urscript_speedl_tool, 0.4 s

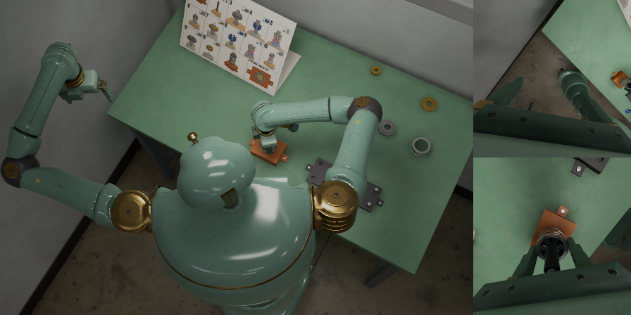R -43 1610 627, 0 100 0, 15 0 -99, 57. L -539 1298 657, 0 100 0, 100 0 0, 110. Base. Camera 2548, -9 94 34, 100 9 0

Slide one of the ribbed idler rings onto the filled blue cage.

speedl(in_tool([0.000, 0.001, 0.007, 0.00, 0.00, 0.00]), a=5) # right
rq_move(145) # right
speedl(in_tool([0.000, 0.000, 0.000, 0.00, 0.00, 0.00]), a=5) # left
rq_move(0) # left
set_base([0.000, 0.000, 0.000])
